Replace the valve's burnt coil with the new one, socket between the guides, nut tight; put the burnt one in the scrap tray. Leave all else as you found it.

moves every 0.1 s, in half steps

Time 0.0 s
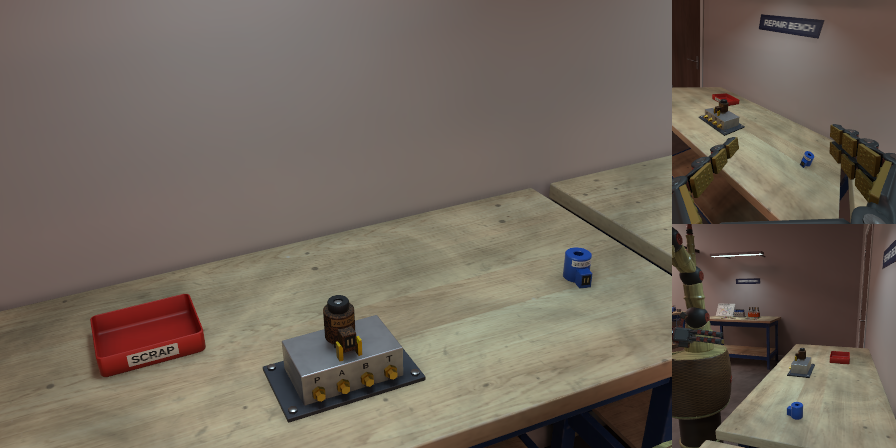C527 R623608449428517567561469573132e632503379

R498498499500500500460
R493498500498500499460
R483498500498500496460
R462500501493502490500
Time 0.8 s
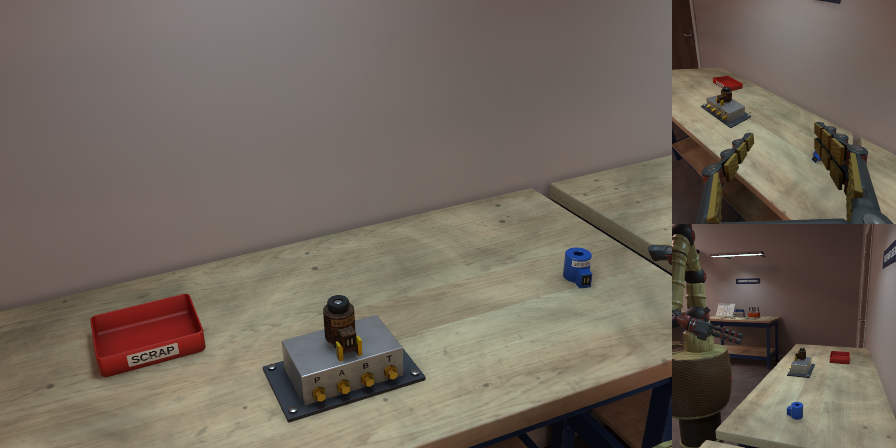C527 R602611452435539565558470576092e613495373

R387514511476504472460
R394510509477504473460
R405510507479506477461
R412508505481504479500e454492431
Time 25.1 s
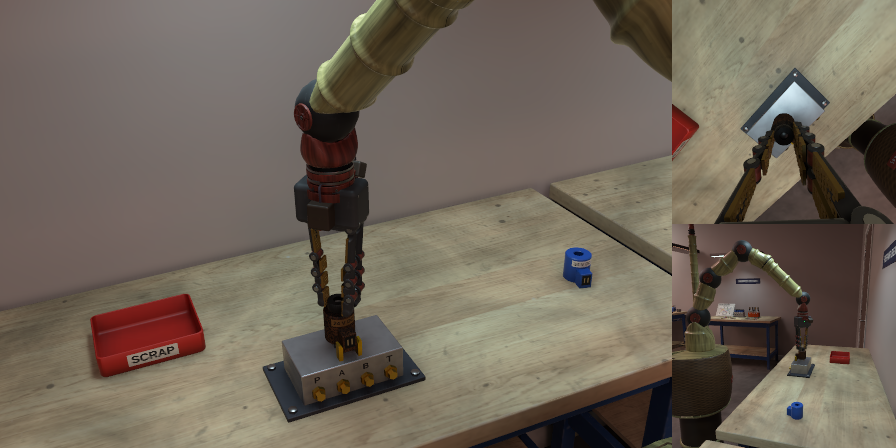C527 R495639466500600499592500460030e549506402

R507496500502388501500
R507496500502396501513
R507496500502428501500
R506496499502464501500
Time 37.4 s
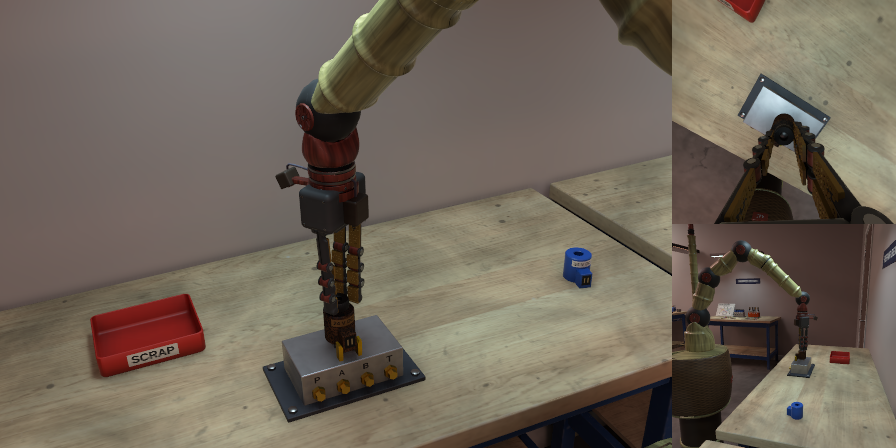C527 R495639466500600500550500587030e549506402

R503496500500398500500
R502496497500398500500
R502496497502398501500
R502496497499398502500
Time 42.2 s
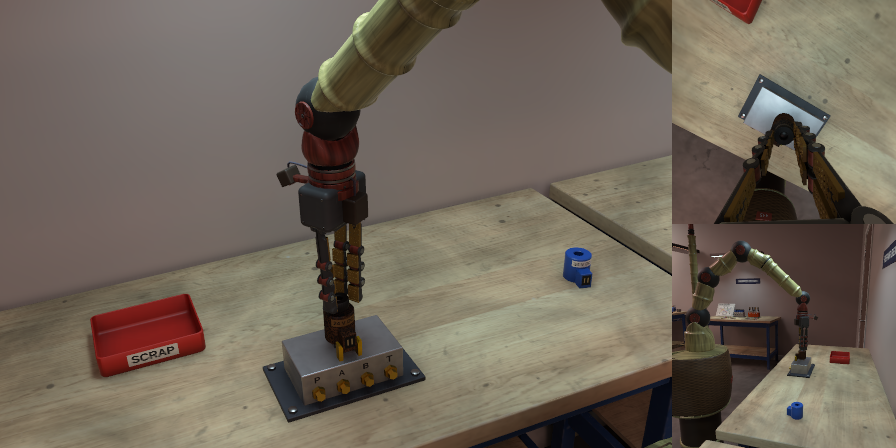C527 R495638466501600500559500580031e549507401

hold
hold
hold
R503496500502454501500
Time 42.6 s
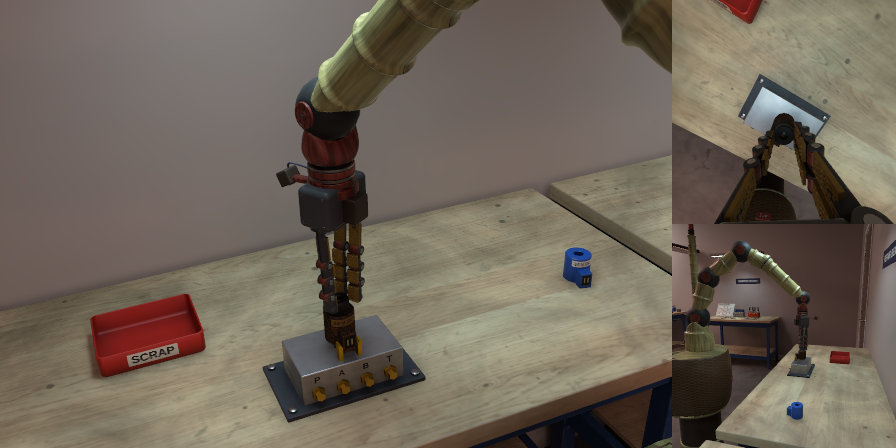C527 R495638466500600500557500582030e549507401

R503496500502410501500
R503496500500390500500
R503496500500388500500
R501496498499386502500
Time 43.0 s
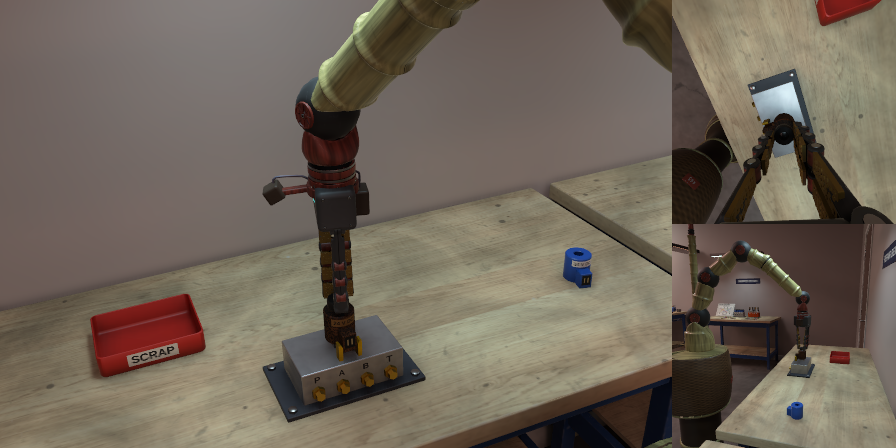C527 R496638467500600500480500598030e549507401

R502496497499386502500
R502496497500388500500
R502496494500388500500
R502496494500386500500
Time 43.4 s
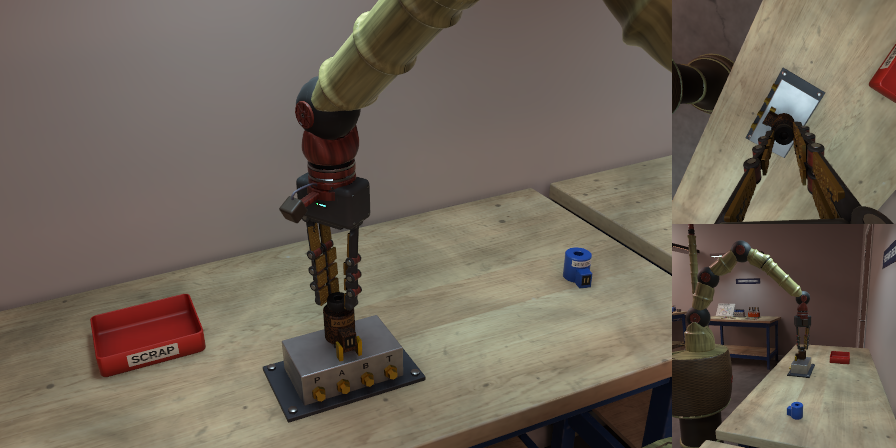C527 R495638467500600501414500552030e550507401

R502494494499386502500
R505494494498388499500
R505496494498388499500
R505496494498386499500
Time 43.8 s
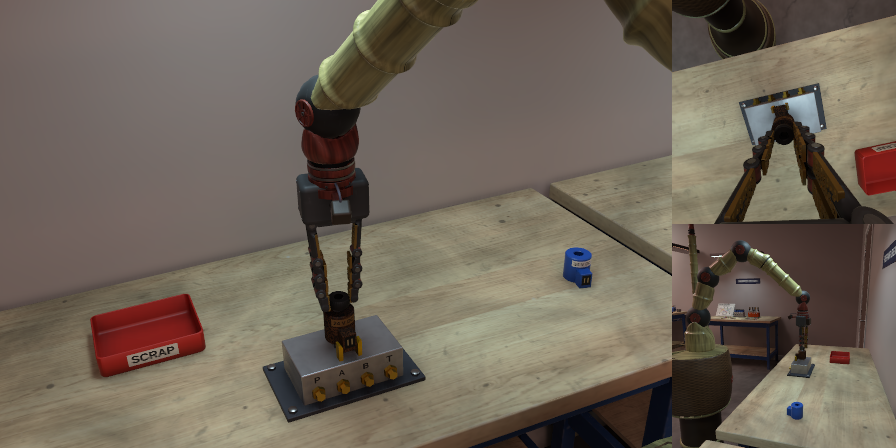C527 R495637467500600501402500482030e550506401

R506498492498394499500
R506498492498434499500
R508498493498474499500
hold
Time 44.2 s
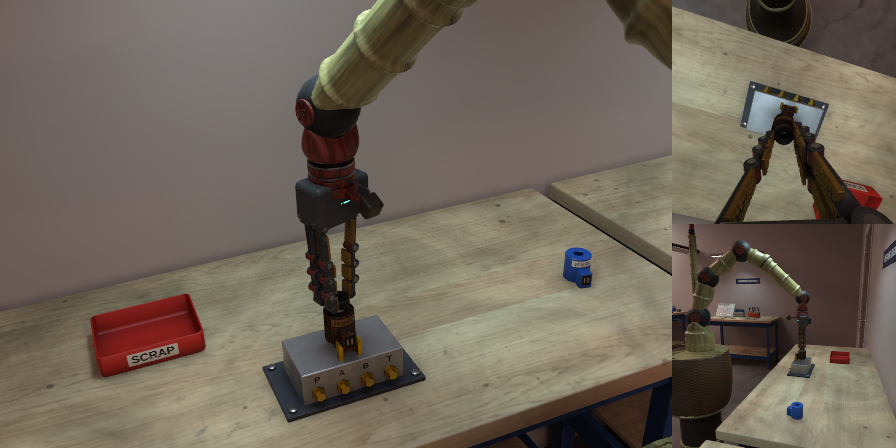C527 R495637467499600501423500436030e550506400

hold
R508500493497502498513
R508502493
hold
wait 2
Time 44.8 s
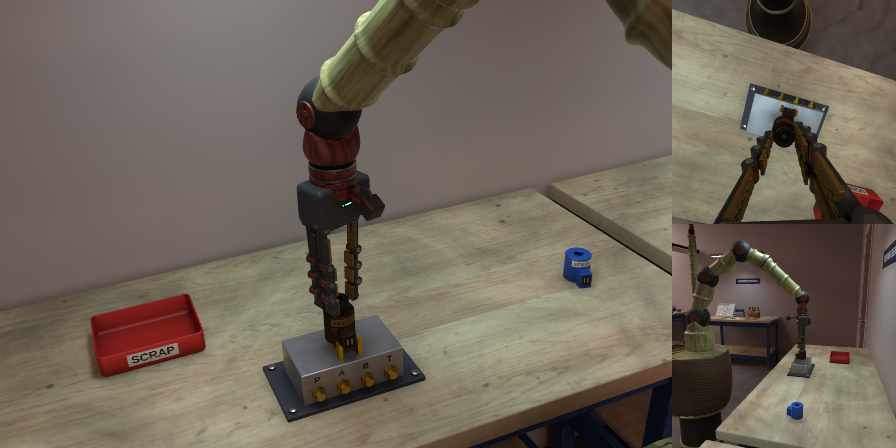C527 R496638466500600500423500436037e550506401

hold
hold
R502498501
hold
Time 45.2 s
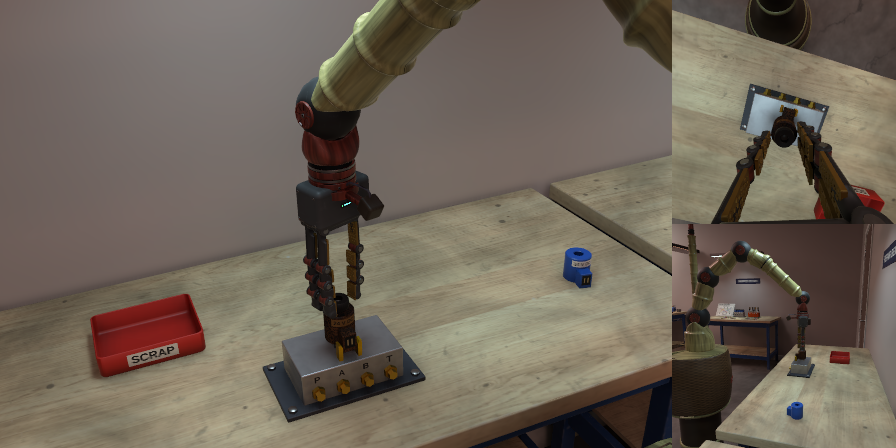C527 R495638466500600500423500436044e550507401

hold
R503496500500546500500
R503496500500592500500
R503498500500612500500
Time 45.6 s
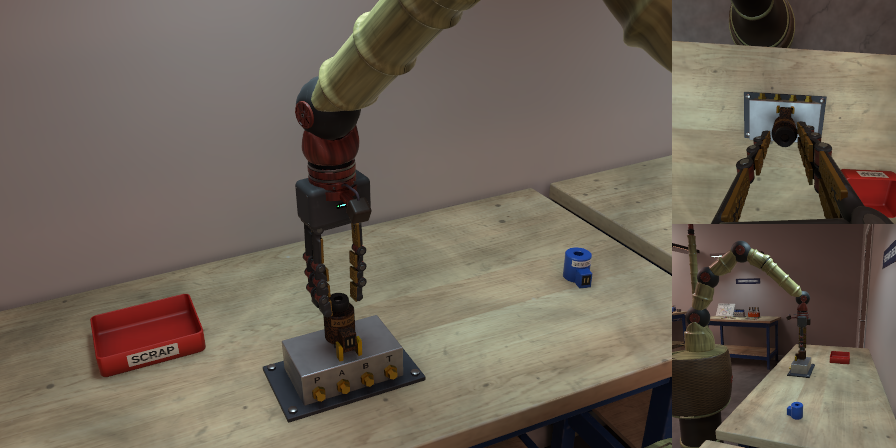C527 R495638466500600500407500464044e550507401

R503498500500612500500
R503496500500612500500
R503496500500612500500
R504496498500614500500
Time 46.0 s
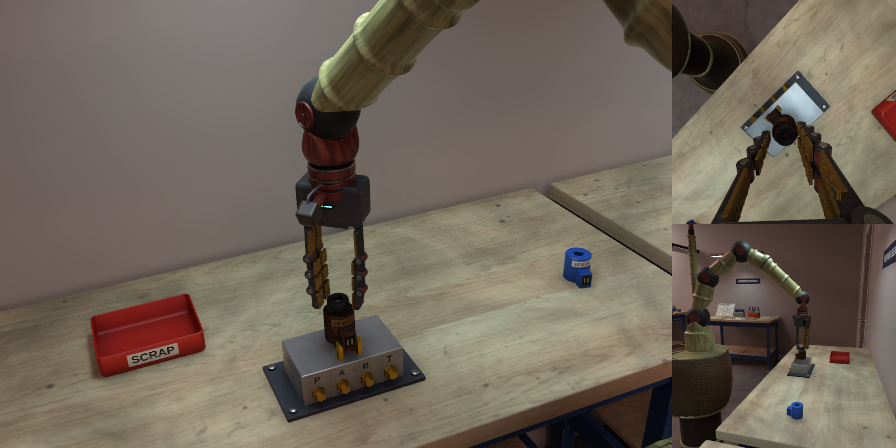C527 R495638467500600500406500534044e550507401

R502498497499614502500
R501498498499612502500
R503498500498612499500
R503496500498612499500
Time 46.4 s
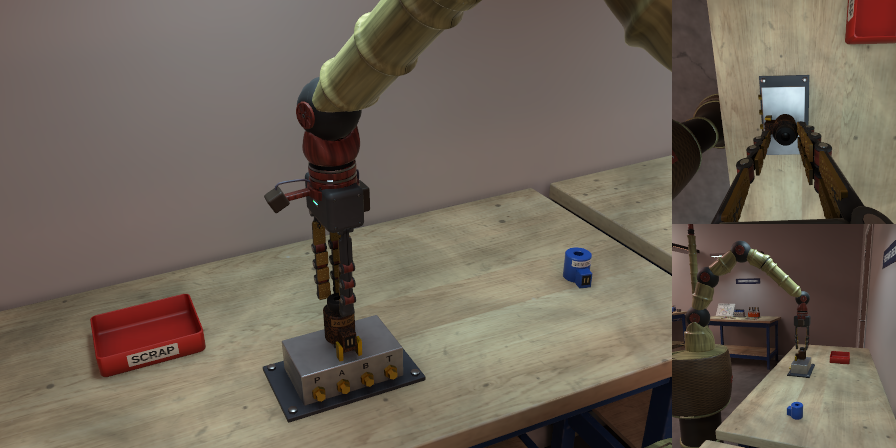C527 R496638466500600500472500596044e550507401

R503496500500612500476
R503496500500614500500
R503498500500606500500
R503498500500566500500
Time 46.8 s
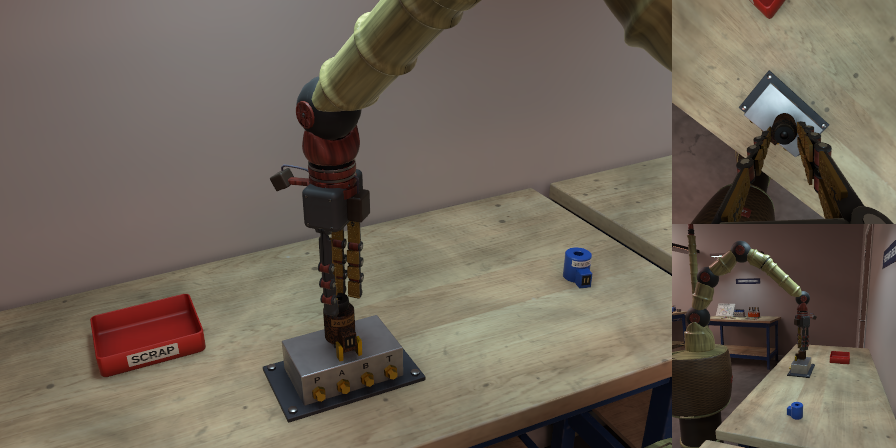C527 R495638466500600500550500587041e550507401

R503498500500524500500
R503496500500504500500
hold
hold
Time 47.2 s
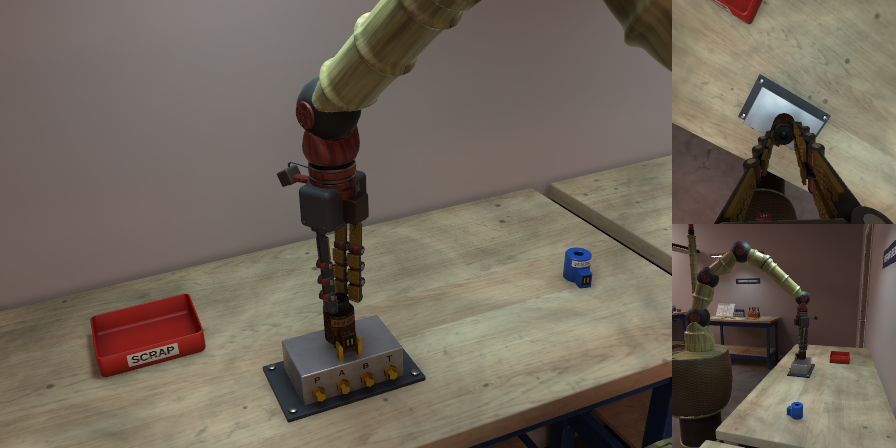C527 R496638466500600500559500580031e550507401

hold
R503496500500454500500
R503496500502408501500
R501496498502388501500
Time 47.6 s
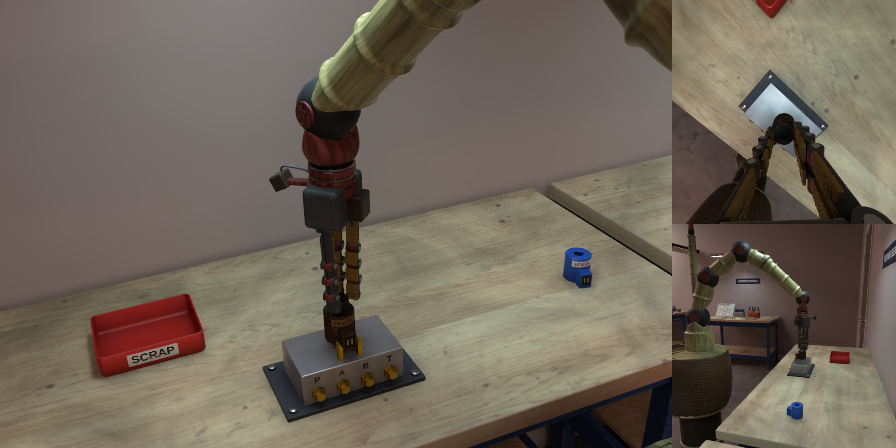C527 R496638467500600500530500595030e550507401

R501496498500388500500
R501496498500388500500
R502496497499388502500
R502496497499386502500
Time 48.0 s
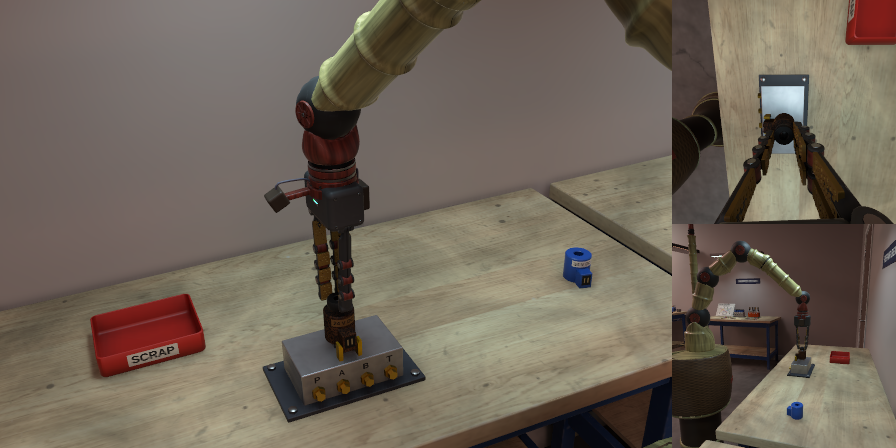C527 R496638467500600500451500587030e550507401

R502496494500386500500
R502498494500388500500
R502498494500388500500
R503498492498386499500
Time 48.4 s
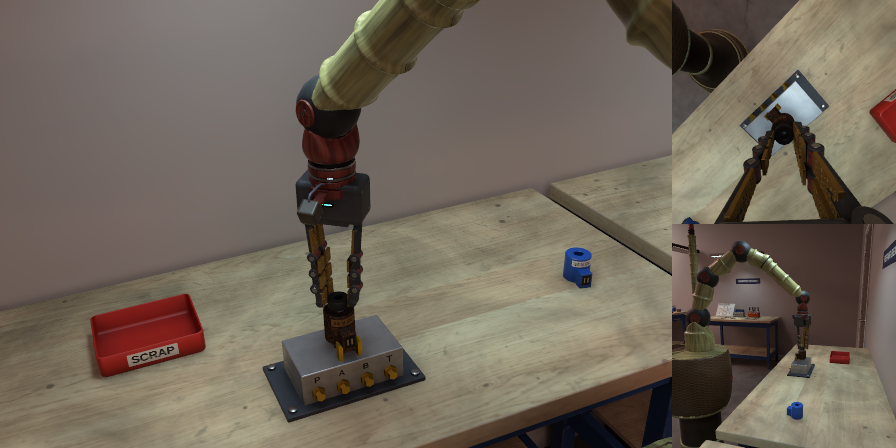C527 R495637467500600501403500523030e550507401

R505498494498386499500
R505498494498388499500
R506498492498396499500
R506498492498432499500
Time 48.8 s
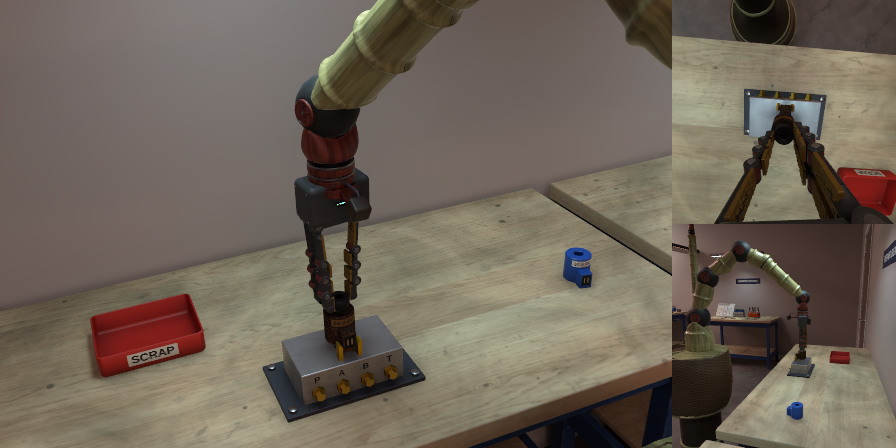C527 R495637467500600501416500445030e550507400

hold
hold
hold
R508500493498500499513
R508502493
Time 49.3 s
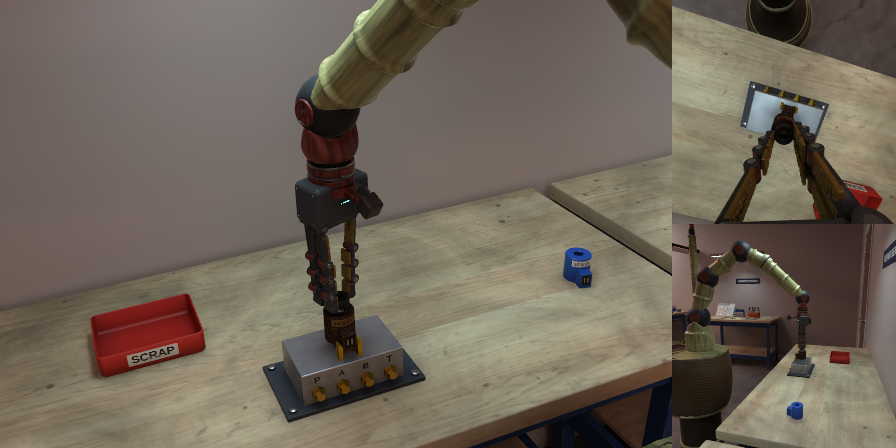C527 R495637467500600501423500436030e550506400

Re485502521
hold
hold
hold
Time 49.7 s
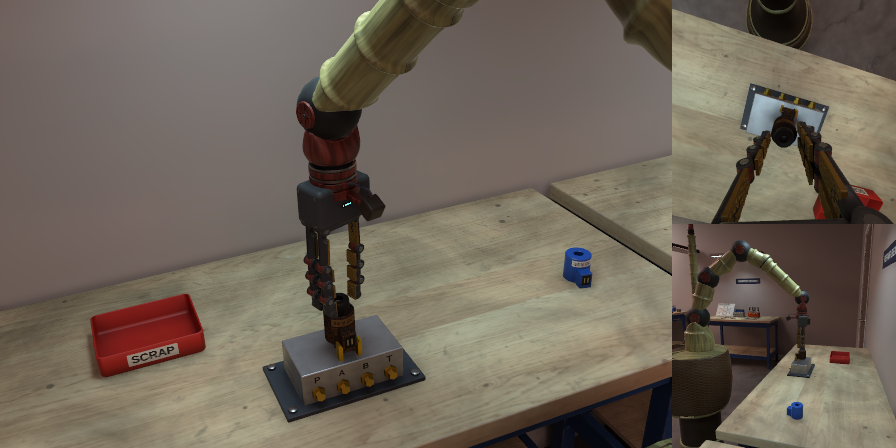C527 R496638466500600501423500436044e550506401

hold
hold
hold
R503498500500546500500
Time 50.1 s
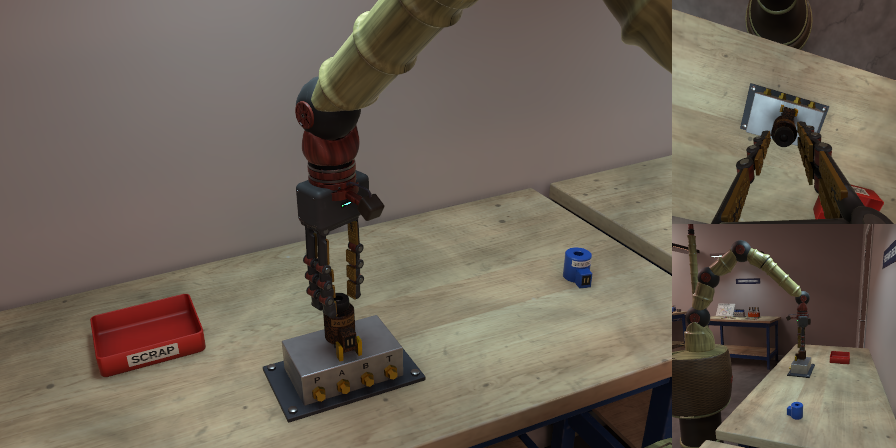C527 R495638466500600500421500438044e549506401

R503498500497592500500
R503498500497612500500
R503498500500614500500
R503498500500614500500
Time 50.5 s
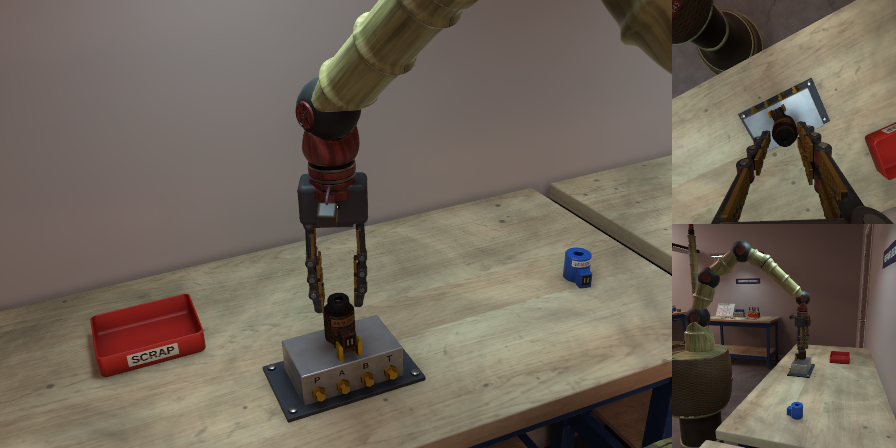C527 R495638467500600500400500504044e549507401

R504496498500612500500
R503496500500612500500
R503498500500612500500
R503498500498612499500
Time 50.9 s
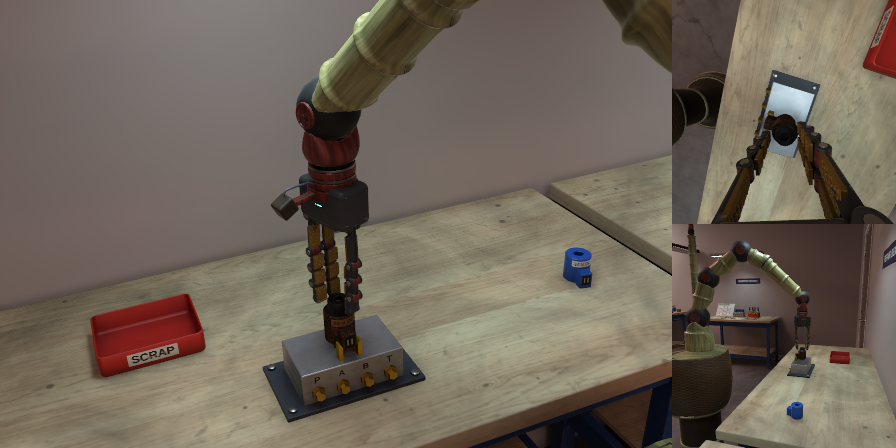C527 R496638466500600500443500582044e549506401

R503498500498614499500
R503496500500614500500
R504496498500612500476
R502496497500612500500
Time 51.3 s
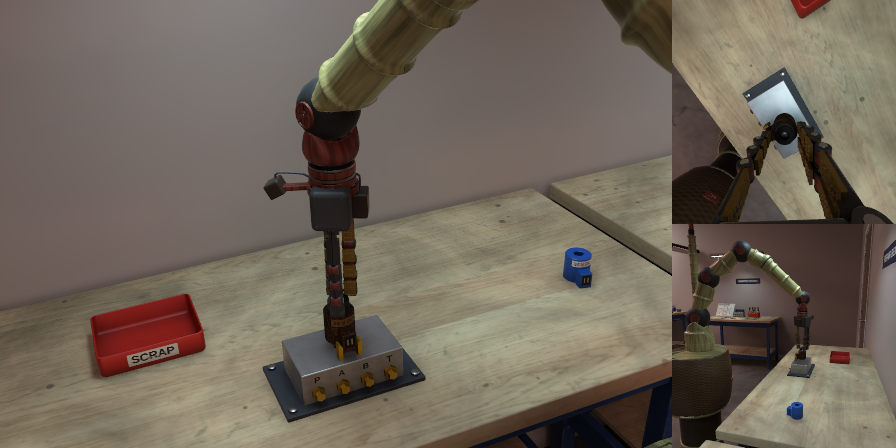C527 R496638466500600500523500597044e549507401

R501498498500606500500
R502498501500568500500
hold
hold
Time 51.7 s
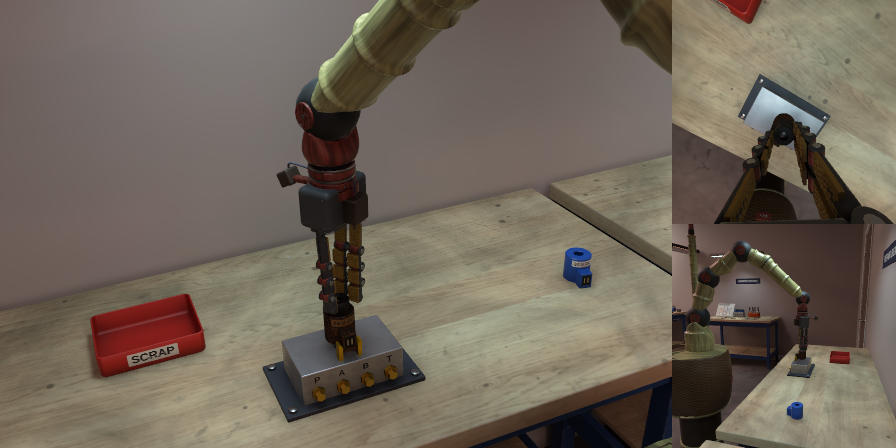C527 R495638467500600500559500581032e549507401

hold
hold
hold
R503496500502454501500
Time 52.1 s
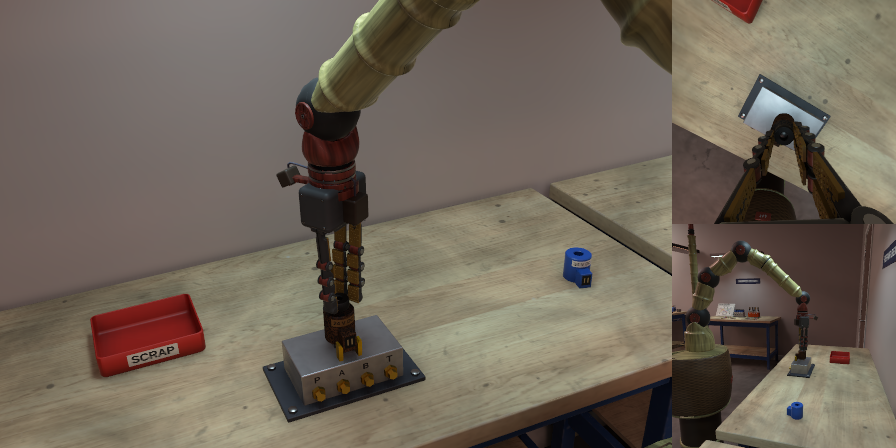C527 R496638466500600500556500583031e549507401

R503496500502408501500
R502496497500388500500
R501496498500388500500
R502496497500388500500
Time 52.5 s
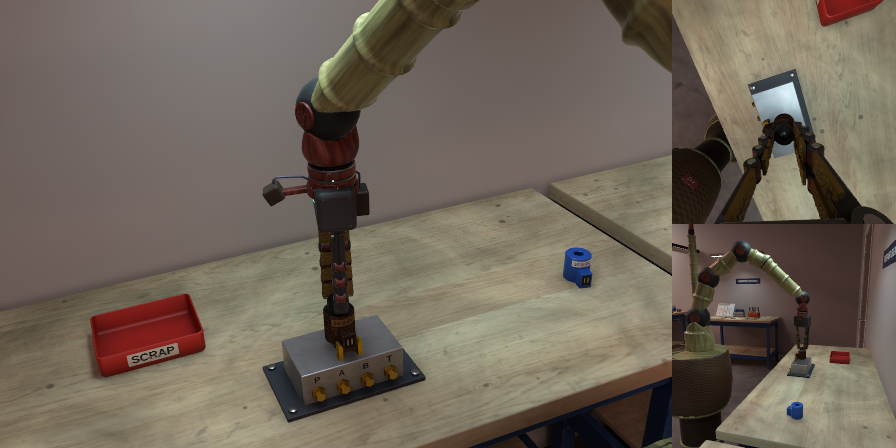C527 R496638467500600500479500598030e549507401

R502496497499388502500
R502496497499388502500
R504496495500388500500
R504494495500386500500
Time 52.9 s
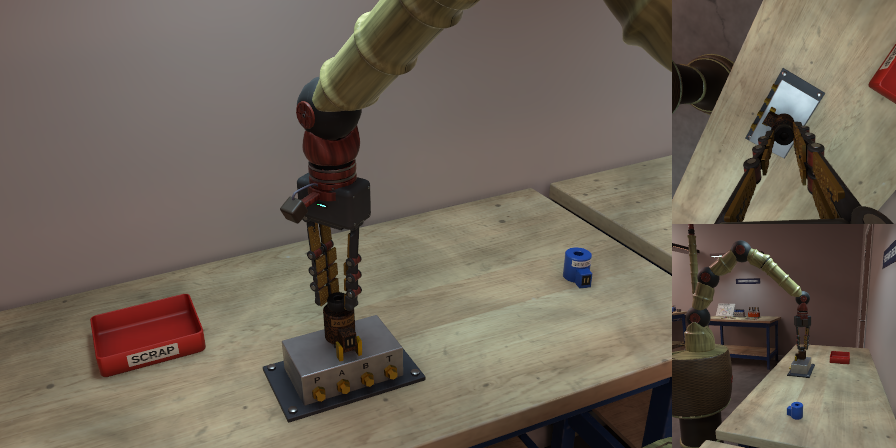C527 R495638467500600501414499551030e550507401

R504494495500386500500
R505496494498388499500
R505496494498388499500
R505496494498386499500
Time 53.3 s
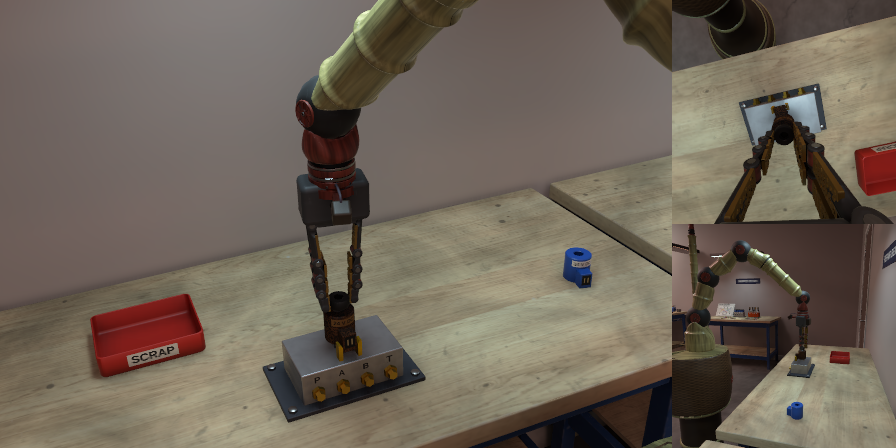C527 R495638467500600501402500482030e550506401

R505498494498394499500
R505498494498432499500
R508498493498474499500
hold
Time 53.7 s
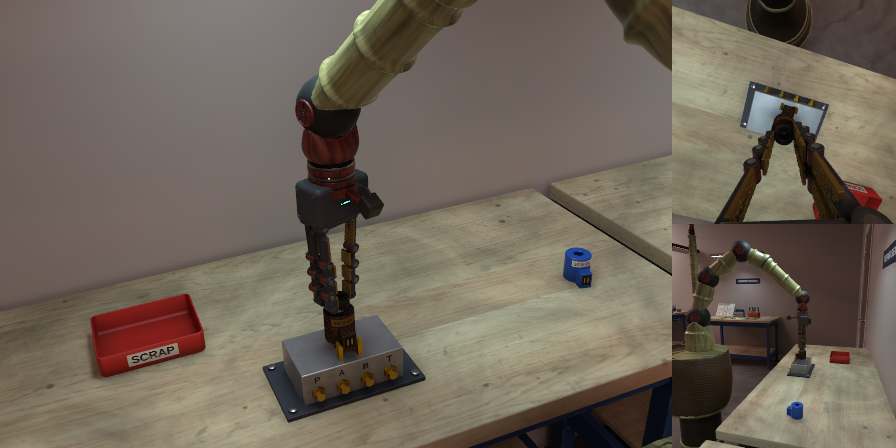C527 R495637467499600501424500436030e550506401

hold
R506500495498502499513
R506502495
hold
hold
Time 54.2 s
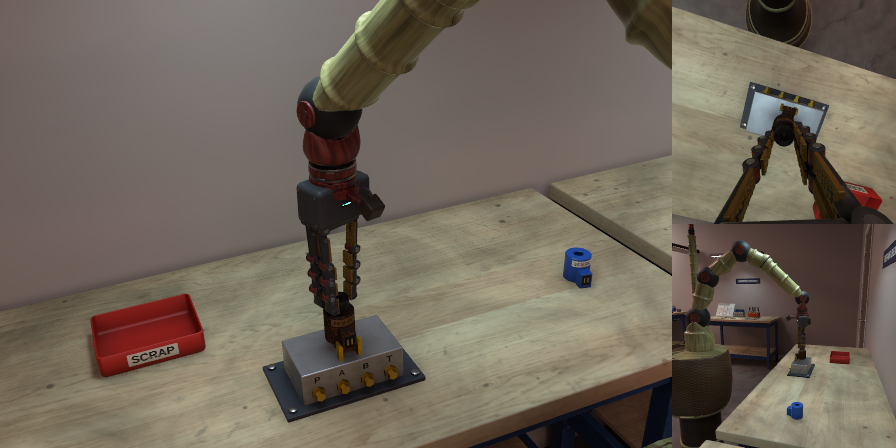C527 R496638466500600501423500436034e550506401

R503498500498500499500
hold
hold
hold
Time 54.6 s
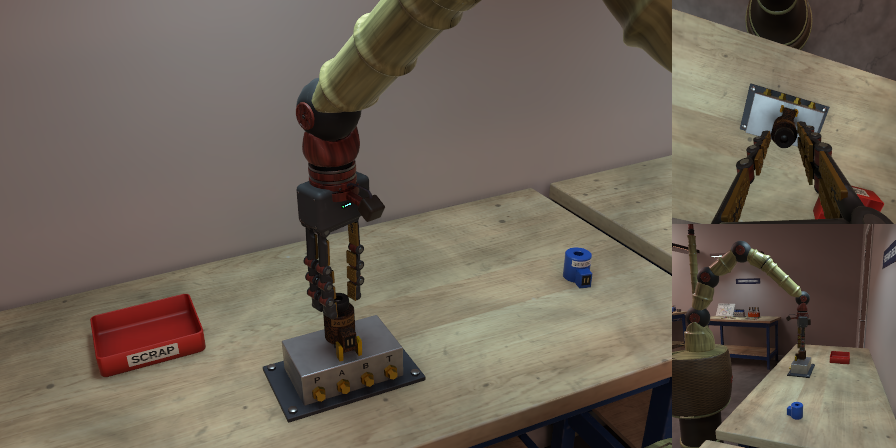C527 R496638466500600500423500436044e549507401

hold
R503496500500546500500
R503496500500592500500
R503496500500612500500
